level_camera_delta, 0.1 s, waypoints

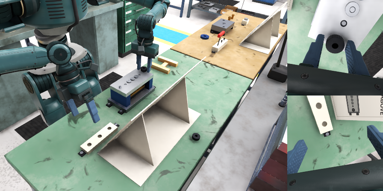R -166 498 503, 28 94 -21, 74 -35 -57, 104. L 25 529 847, 0 100 0, -91 0 42, 38. Base. Camera 644, 3 63 78, 100 -5 0

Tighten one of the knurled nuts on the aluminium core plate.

R501500500501499500500 L500499500500391500500 B499500500
